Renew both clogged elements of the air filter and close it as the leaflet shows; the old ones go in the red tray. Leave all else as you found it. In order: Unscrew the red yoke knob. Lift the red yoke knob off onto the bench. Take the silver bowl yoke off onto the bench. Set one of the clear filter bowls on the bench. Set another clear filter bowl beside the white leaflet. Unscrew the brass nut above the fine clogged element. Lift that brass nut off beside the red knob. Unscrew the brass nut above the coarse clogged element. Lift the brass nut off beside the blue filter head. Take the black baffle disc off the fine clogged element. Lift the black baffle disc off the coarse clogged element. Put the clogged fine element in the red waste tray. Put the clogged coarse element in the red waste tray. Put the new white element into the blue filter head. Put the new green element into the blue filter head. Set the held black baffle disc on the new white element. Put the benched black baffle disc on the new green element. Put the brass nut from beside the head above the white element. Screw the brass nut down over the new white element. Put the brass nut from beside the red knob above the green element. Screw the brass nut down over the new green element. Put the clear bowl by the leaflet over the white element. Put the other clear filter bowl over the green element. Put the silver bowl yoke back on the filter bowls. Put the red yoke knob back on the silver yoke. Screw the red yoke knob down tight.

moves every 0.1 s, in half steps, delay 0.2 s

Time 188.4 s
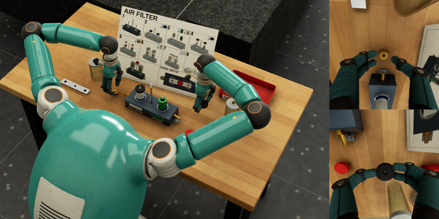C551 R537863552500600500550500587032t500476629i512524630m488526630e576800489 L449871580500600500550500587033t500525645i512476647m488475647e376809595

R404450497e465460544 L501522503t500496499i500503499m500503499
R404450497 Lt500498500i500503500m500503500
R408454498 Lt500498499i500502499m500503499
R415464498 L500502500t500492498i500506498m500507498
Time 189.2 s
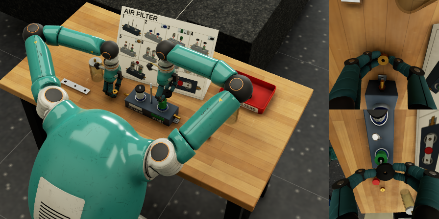C551 R501848551501600500550500587032t500476629i512524630m488526630e561788506 L450875581500600500550500587016t500517645i512485646m488483646e376811596

L501478498t500493497i500505498m500507498
L501462498
L502454501
L502458501
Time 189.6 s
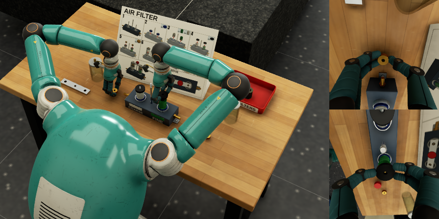C551 R500850551500600500550500587032t500476629i512524630m488526630e560788507 L450871580500600500550500587016t500517645i512485646m488483646e376810595

L500470500
L500484500
hold
hold
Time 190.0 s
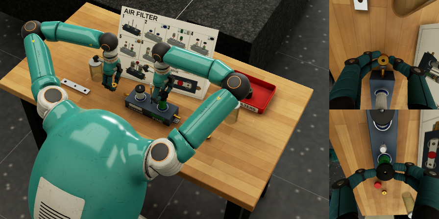C551 R500850551500600500550500587032t500476629i512524630m488526630e560789507 L450864580500600500550500587016t500517645i512485646m488483646e376807595

hold
R498500499
R498502499
R496508499
R498514499e497498501
R498516499
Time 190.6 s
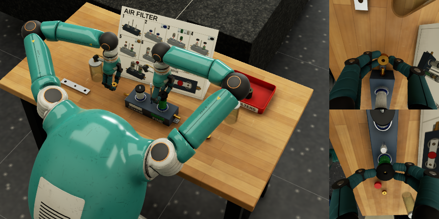C551 R500850551500600500550500587032t500476629i512524630m488526630e560789507 L450864580500600500550500587016t500517645i512485646m488483646e376807595

R500516500
R500518500
R500516500
R500510500
